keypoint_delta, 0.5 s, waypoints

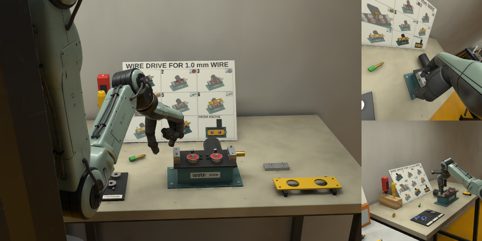R -58 573 1079, 0 100 0, 73 0 68, 24, tips 19 26 149, 20 87 150, 8 52 89, -14 48 80. Base. Camera 699, 0 42 91, 100 1 0

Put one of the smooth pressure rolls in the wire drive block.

R389532502499499500499500501t500501500i500500500m500500500r500500500
